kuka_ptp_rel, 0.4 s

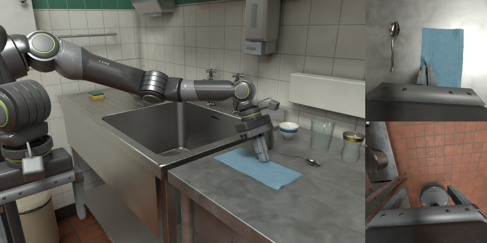R joints 65 -23 53 -3 -115 32, 592 94 992, 0 0 -100, 0 -100 0, 110. L joints 33 60 41 62 -71 -35, 563 705 917, 41 2 -91, 1 -100 -2, 3. Torso joints 734. Camera 1058 48 1307, -77 55 -32, 59 80 -3

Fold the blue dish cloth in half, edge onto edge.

R: PTP_REL {A1 -0.03, A2 0.01, A3 0.06, A4 -0.01, A5 -0.03, A6 -0.01}
L: PTP_REL {A1 -1.63, A2 0.10, A3 3.22, A4 0.26, A5 -0.34, A6 2.24}
L: GRIP(3.4)
